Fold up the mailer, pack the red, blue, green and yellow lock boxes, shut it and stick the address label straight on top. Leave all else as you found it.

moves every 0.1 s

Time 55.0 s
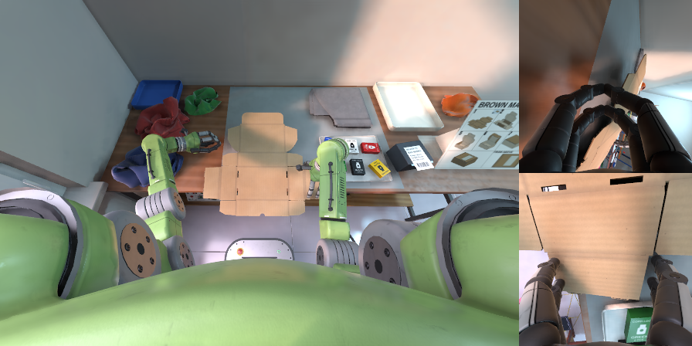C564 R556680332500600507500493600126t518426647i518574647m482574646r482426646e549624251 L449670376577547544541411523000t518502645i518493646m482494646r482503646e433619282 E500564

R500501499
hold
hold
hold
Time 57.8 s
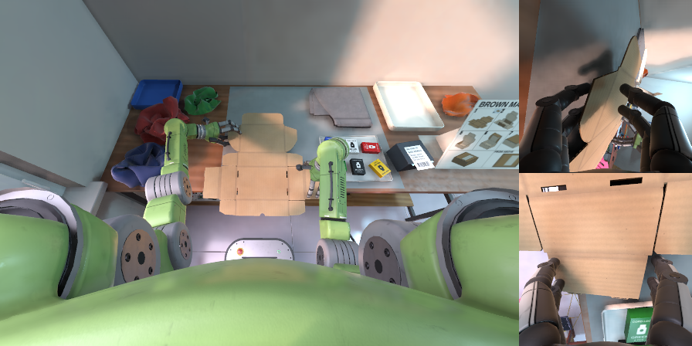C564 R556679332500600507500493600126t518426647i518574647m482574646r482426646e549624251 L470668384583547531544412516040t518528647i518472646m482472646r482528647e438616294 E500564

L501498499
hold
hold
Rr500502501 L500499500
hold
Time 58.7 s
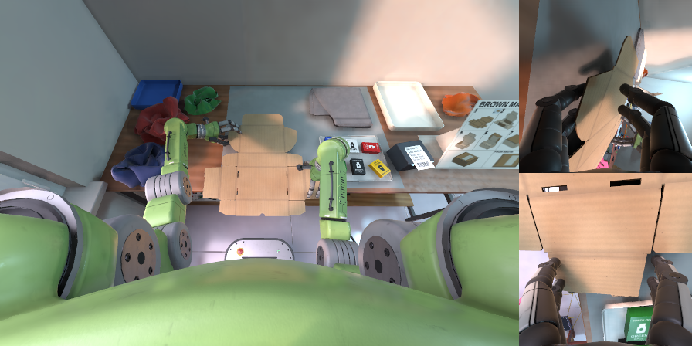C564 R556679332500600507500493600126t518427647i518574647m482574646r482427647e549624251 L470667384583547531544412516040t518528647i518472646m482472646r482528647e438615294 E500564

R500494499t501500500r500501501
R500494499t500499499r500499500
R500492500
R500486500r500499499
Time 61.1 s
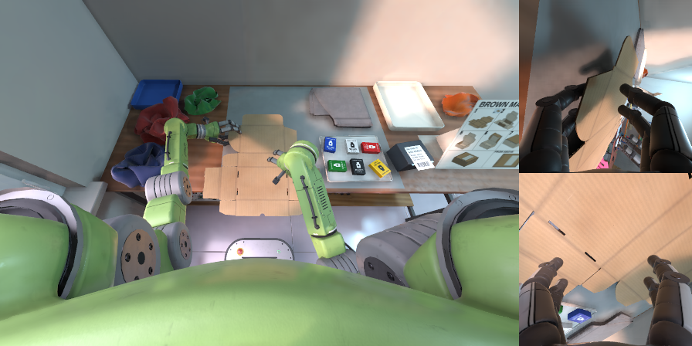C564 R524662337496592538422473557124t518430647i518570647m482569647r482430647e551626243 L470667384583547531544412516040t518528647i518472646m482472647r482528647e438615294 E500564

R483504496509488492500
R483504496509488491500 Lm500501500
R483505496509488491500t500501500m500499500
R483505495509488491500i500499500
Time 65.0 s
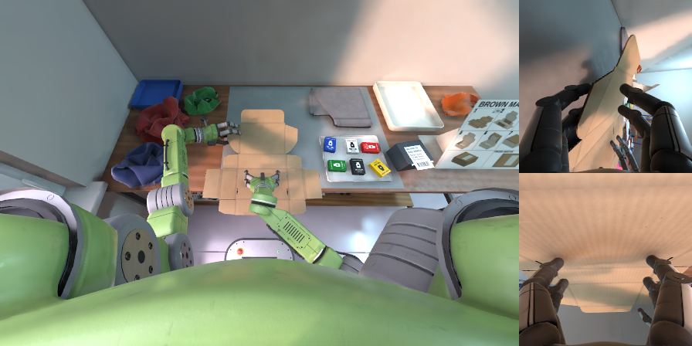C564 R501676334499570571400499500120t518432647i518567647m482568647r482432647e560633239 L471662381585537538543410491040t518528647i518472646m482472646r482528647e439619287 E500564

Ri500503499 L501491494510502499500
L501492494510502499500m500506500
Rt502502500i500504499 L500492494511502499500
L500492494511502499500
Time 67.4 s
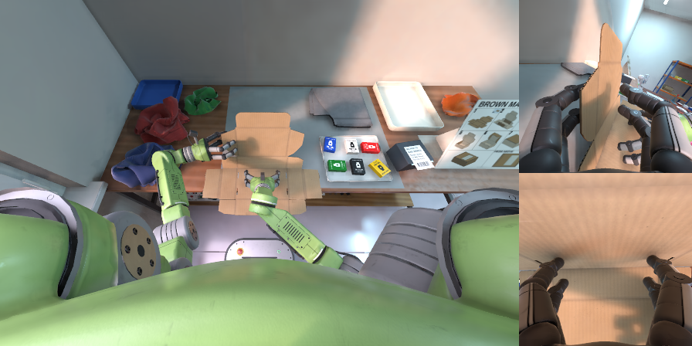C564 R501676334499570571400500500120t518432647i518568647m482568647r482432647e560633239 L471644355594500534532470410040t518528647i518472646m482472646r482528647e443629265 E500564

Ri500504498 L500498481513503501500
L500498481513502500500
L500499481513501500500
Ri500503499 L500500481514500500500
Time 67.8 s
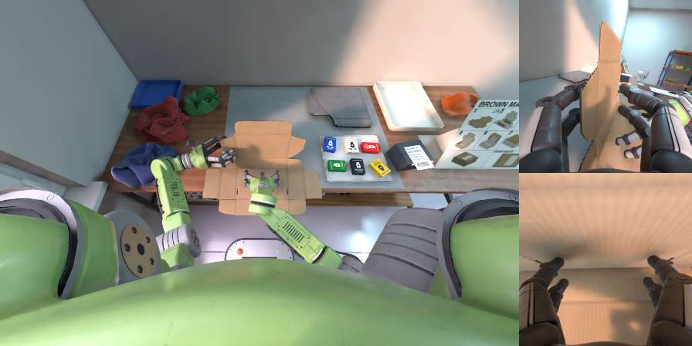C564 R501676334500570571400500500121t518432647i518569646m482568647r482432647e560633239 L471643347595495532531489406040t518528647i518472646m482472647r482528647e444630260 E500564

L500501482513500500500
Ri500502500 L500501489508501500500
hold
Ri500501500
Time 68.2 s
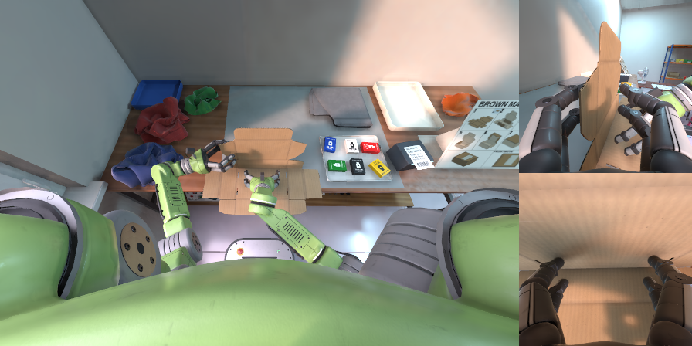C564 R501676334500570571400500500122t518432647i518569646m482568647r482432647e559633239 L471643343595492531531498405040t518528647i518472646m482472647r482528647e445631257 E500564

Ri500501500
L501500499m500503499
hold
Ri500500501 L500501495503500500500
L500502488509500500500
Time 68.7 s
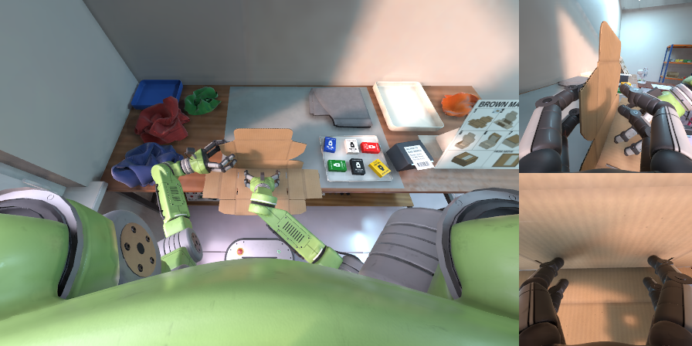C564 R501676334500570571400500500121t518432647i518569646m482568647r482432647e560633239 L471644343595491531531499405040t518528647i518472646m482472646r482528647e446631257 E500564

L500503482513500499500
Rt502503501 L500505480514500499500
L500506480515500500500
L500507481515500500500
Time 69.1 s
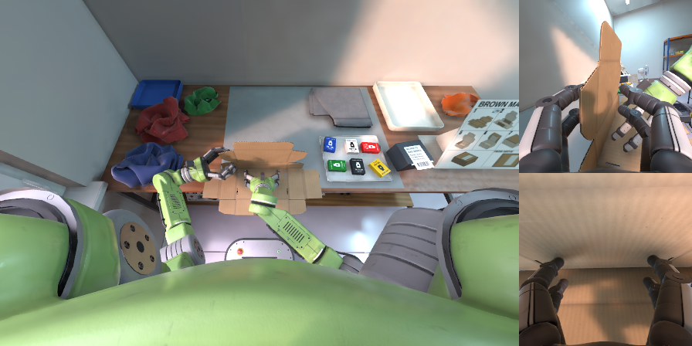C564 R501676334499570571400500499121t518432647i518569647m482568647r482432647e560633239 L471645335595485529531519407040t518528647i518472646m482472646r482528647e448633252 E500564

Ri500499500 L500508482515500500500
L500510482515501500500m500502499
L500508486512501500500
Rt502503500 L500504493m500502500
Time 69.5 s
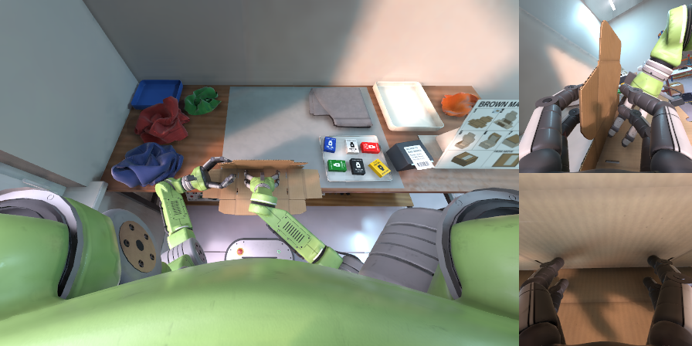C564 R501676334500570571400500500121t518432647i518569646m482568647r482432647e560633239 L471649328595480525531537413040t518528647i518472646m482472646r482528647e449634250 E500564

L500499502498500500500m500502500
L500494510491500500500
Ri500498500 L501492515487500500500
Rt502503501 L500492517486500500500
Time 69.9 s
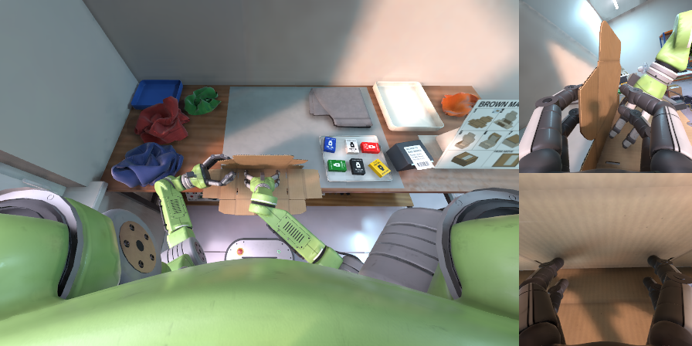C564 R501676334499570571400500499121t518432646i518569646m482568647r482432647e560633239 L471647331595482527531529409040t518528647i518472646m482472647r482528647e448634251 E500564

L500493517486500500500
L501493517486500500500
Ri500497501 L501494517486500500500
L500495517486499500500
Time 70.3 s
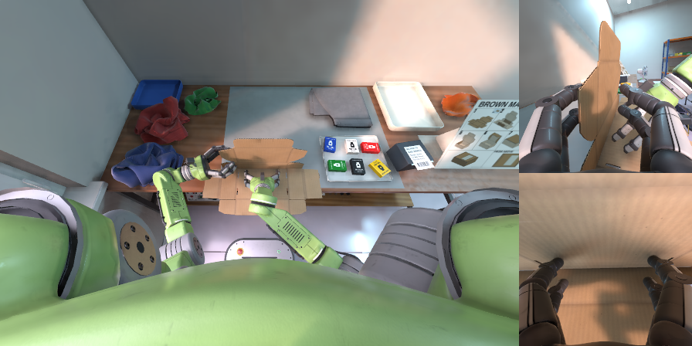C564 R501676334500570571400500500122t518432646i518569646m482568647r482432647e560633239 L471645337595487529530512406040t518528647i518472646m482472647r482528647e447633254 E500564

L500496518486499500500
Ri500497502 L500497519486500500500
Rt502504502 L500498514489500500500m500501500
L500499507
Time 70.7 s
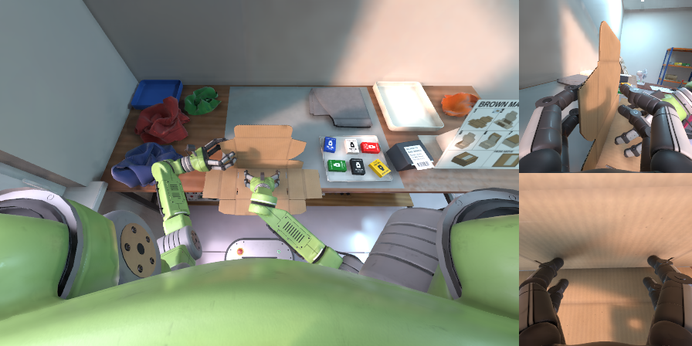C564 R501676334499570571400500499121t518432646i518569646m482568647r482432647e560633239 L471643346595493531530492405040t518528647i518472646m482473647r482528647e445631259 E500564

L500499501
Ri500497501
hold
Ri500496501 L500500503497500500500
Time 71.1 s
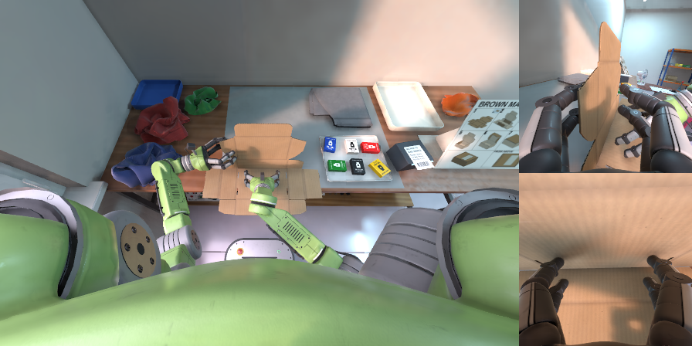C564 R501676334499570571400500500121t518432647i518569647m482568647r482432647e560633239 L471643346595493531531491405040t518528647i518472646m482472647r482528647e445631259 E500564

L500500510493500500500
Rt502504500 L500500516489500500500
L500500519486499500500
L500502520484498500500
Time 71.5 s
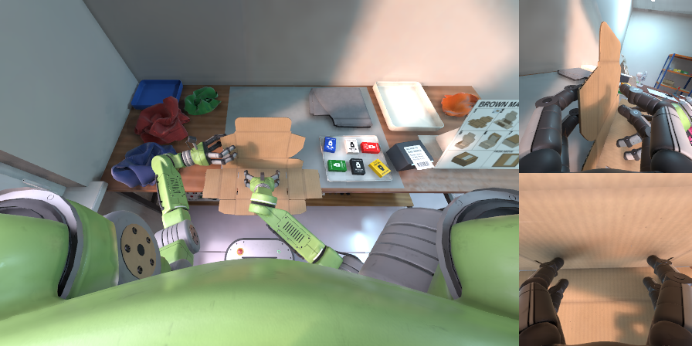C564 R501676334499570571400500499121t518432646i518569647m482568647r482432647e560633239 L471644352595497532531477408040t518528647i518472646m482473647r482528647e443630263 E500564

L501503520484497499500
L501503515488497498500m500500499
L500501507494498499500
Rt502505501
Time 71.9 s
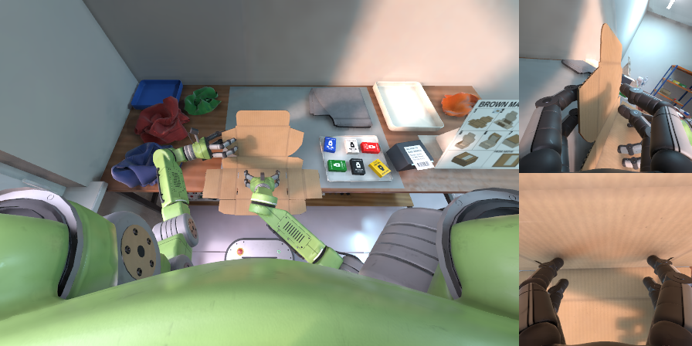C564 R501676334499570571400499499121t518432646i518569647m482568647r482432647e560633239 L471645358594501535533461414040t518528647i518472646m482472646r482528647e442629267 E500564

Ri500495501
hold
Rt502505502 L500501503498499500500m500500501
L500503508493498499500
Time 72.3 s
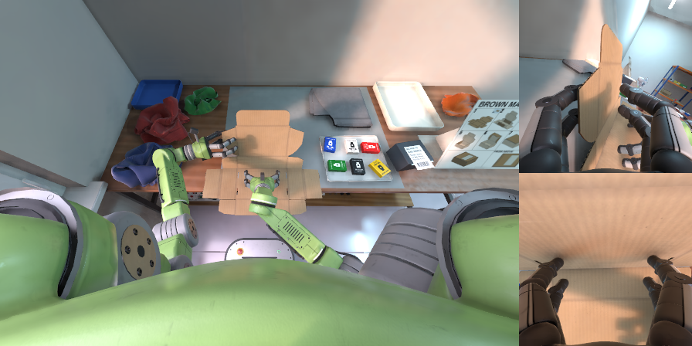C564 R501676334499570571400500499121t518432646i518569646m482568647r482432647e560633239 L471645359593502536533460415040t518528647i518472646m482472646r482528647e442629267 E500564

L500505512489497498500
L500505514487497498500
L501506515487497499500
L501506515488497499500
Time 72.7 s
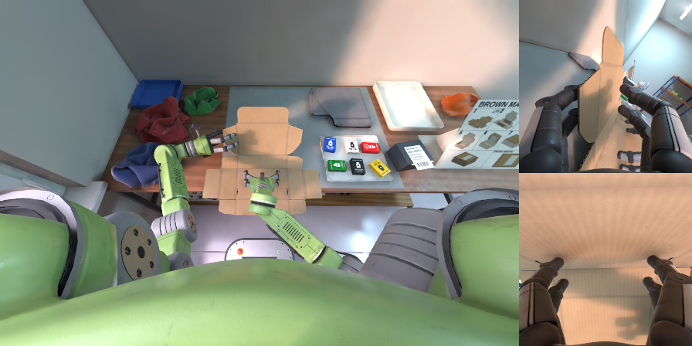C564 R501676334500570571400500500121t518432647i518569646m482568647r482432647e560633239 L471647365592506538535445424040t518528647i518472646m482472647r482528647e441628271 E500564

Ri500494502 L500507514488496499500
L500508513488496499500
L500506510490497499500
Rt502506501 L501503505495498500500
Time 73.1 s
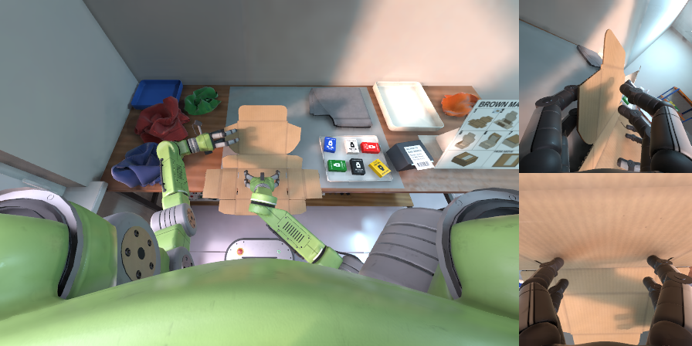C564 R501676334500570571400500500121t518432647i518568646m482568647r482432647e560633239 L471650370591510541537433436040t518528647i518472646m482472647r482528647e440627274 E500564

hold
hold
L500499499
L500501502497499500500
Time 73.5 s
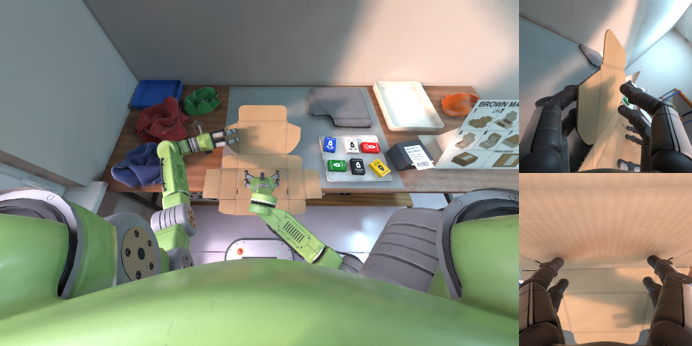C564 R501676334499570571400500500121t518432646i518569646m482568647r482432647e560633239 L471651371590511542538432437040t518528647i518472646m482472647r482528647e441627274 E500564

Ri500493502 L500505507490498500500
L501508511485497500500
L500509512483496500500
L500510511482496500500
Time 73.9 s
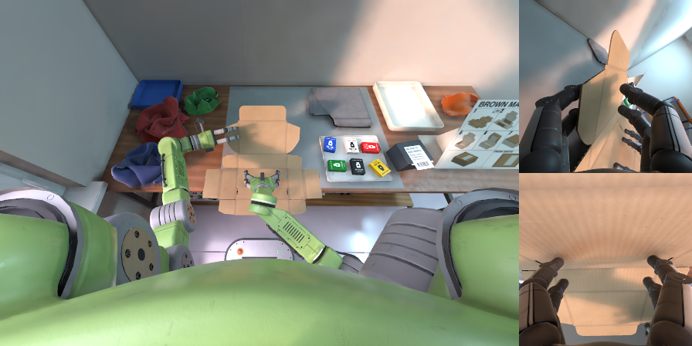C564 R501676334499570571400500500121t518432646i518569646m482568647r482432647e560633239 L471654375589519542540422452040t518528647i518472646m482472647r482528647e440625277 E500564

L500511511481496500500
L500511511481496500500
L500511510481496501500
Ri500492503 L500509507485497501500
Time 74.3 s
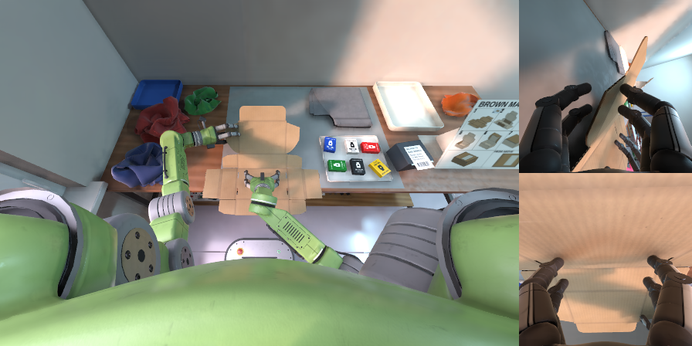C564 R501676334499570571400500500121t518432646i518569646m482568647r482432647e560633239 L471659379587530540541412477040t518528647i518472646m482472647r482528647e439622283 E500564

hold
Rt502506502
L501499499500500501500
Ri500492502
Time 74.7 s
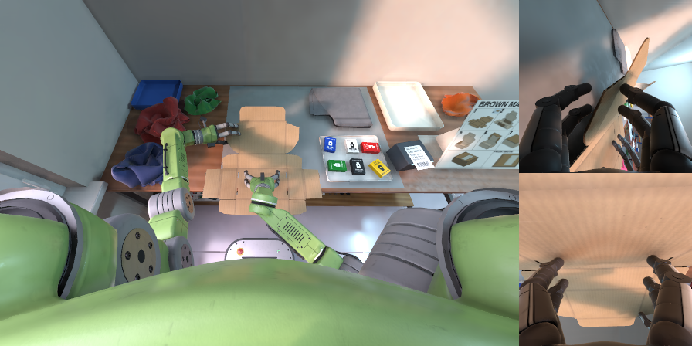C564 R501676334499570571400499499121t518432647i518568647m482568647r482432647e560633239 L471660380586533539542411484040t518528647i518472646m482472647r482528647e439621284 E500564

L500500500
R502504499 L500499499502502501500
R502500499 L501497497506504504500
R502495499t502506501 L501495496509506506500
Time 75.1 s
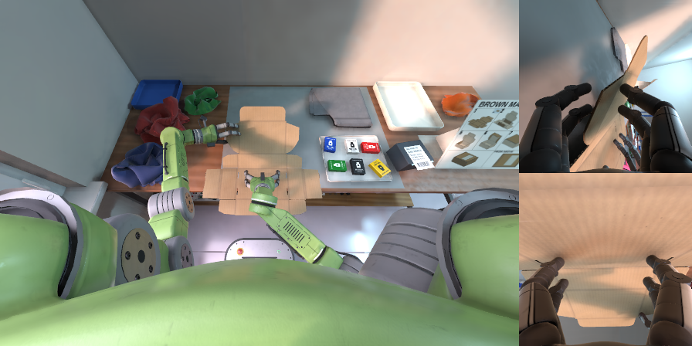C564 R501676333499571571400500500117t519433647i518566648m482568647r482432647e560633239 L471660380586534538544413479040t518528647i518472646m482472647r482528647e439621284 E500564

R501491499t502505501i500494501 L501495495510508507500
R505489498499502504500t499502500i500498500m500495501r500506501 L501494495510508507500
R512491497496504510500t498496499i500505498m500499500r500501500 L501494495510507507500
R517492497494505515500t498498499i500503499m500498501r500503501 L501494494510507507500
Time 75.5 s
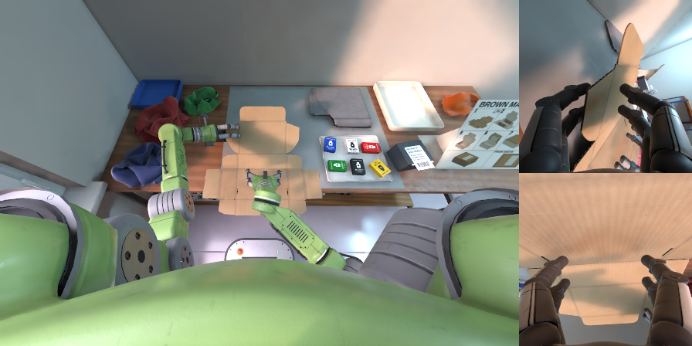C564 R503673333498572569400496501107t520438648i518560649m482566647r482434647e561631236 L471658378586537535549420464040t518528647i518472646m482472647r482528647e439621283 E500564

R518492497493505516500t499497499i500504499m500500499r500499500 L502494494510508507500
R519493497492505516500t500501500i500499500m500498501r500503501 L502496496508506505500
R519493497492506516500t500509501i500488502m500486502r500514502 L501498498504503503500
R519493497493506516500t500502499i500499499m500498499r500502499
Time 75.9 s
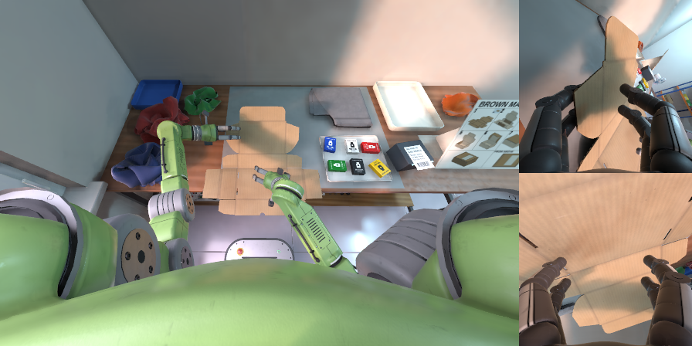C564 R511670332484578561405471512109t519437647i518562648m482563648r482438648e561629228 L471656376586541532551430450040t518528647i518472646m482472647r482528647e440621283 E500564

R519493497493505516500t500510501i500488502m500487502r500512502
R518494498492507515500t500497499i500504498m500505498r500496498
R516497499490510511500t500505501i500492501m500492501r500509501
R516500500488511508500t500511501i500482500m500482500r500519500
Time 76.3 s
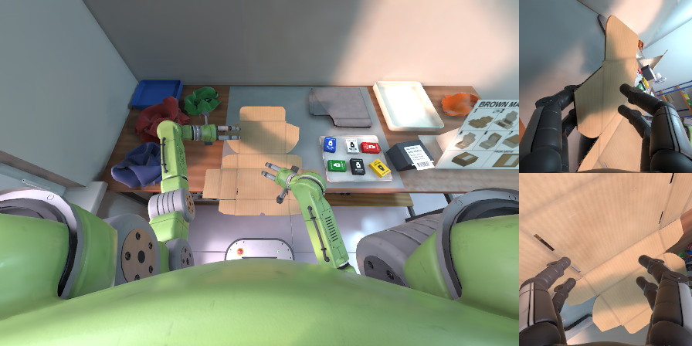C564 R518667331474580553415454527100t519441647i518557648m482557648r482443648e555627224 L471656376586541531551430450040t518528647i518472646m482472647r482528647e440621283 E500564

R516500501487511507500t500499500i500503499m500503499r500496499
R516500501487512507500t500496499i500507498m500507498r500492498
R516500500487512507500
R516500500487512507500t500499499i500504499m500504499r500496499e492500516
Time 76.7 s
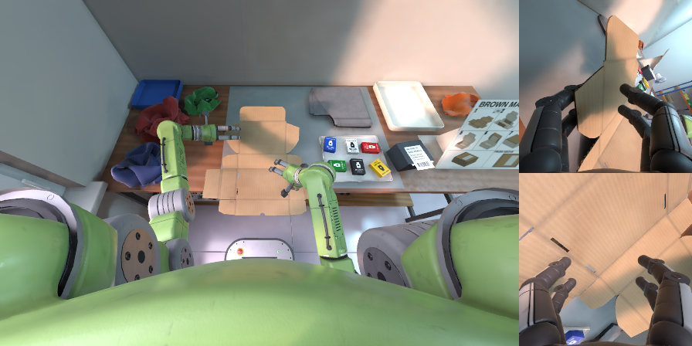C564 R525668331473586542427453549099t519442647i518557647m482557647r482443647e551626229 L471656376586541531551430450040t518528647i518472646m482472647r482528647e440621283 E500564

R516500501488512507500
R515501501488512507500t500502500i500498500m500498500r500502500
R515501501487512507500
R515501500487511507500t500503500i500500499m500499500r500501500
